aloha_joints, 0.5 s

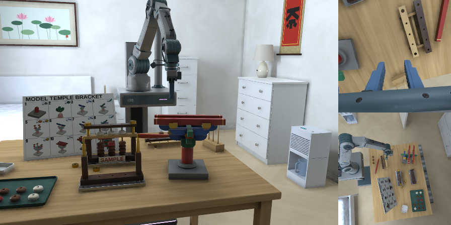R joints -23 29 -15 107 11 45 105, 541 96 1032, 1 1 -100, -98 22 0, 34. Torso joints 611. Base. Camera 1820 -218 1217, -95 23 -20, 23 97 1
[-0.394, 0.511, -0.259, 1.861, 0.191, 0.786, 1.825, 0.31, 0.611, 0.000, 0.000, 0.000]

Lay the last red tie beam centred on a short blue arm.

[-0.400, 0.449, -0.256, 2.106, 0.212, 0.600, 1.805, 0.35, 0.611, 0.000, 0.000, 0.000]
